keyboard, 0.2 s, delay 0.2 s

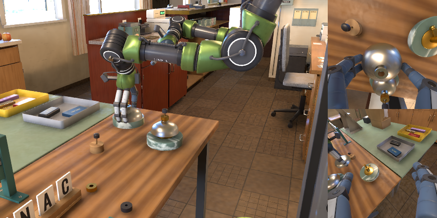R -71 251 1253, -73 54 -41, -45 7 89, 126, tips 0 -75 146, 12 74 147, -12 74 147. L -116 363 948, 0 100 0, 28 0 96, 80, tips 0 48 145, 12 -49 146, -12 -49 146. Camera 465, 0 35 94, 100 0 0

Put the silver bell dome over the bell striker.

L> a7 r12 w44 x15
